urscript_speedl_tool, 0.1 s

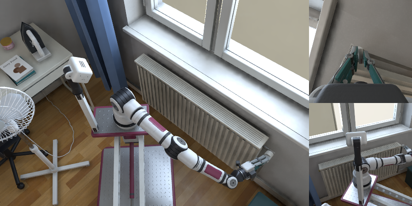R 523 1537 618, 87 7 49, 13 92 -36, 14. Camera 2184, -5 83 56, 100 6 0

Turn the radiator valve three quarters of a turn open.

speedl(in_tool([-0.007, 0.003, -0.004, 0.07, -0.04, 1.85]), a=5)
rq_move(235)
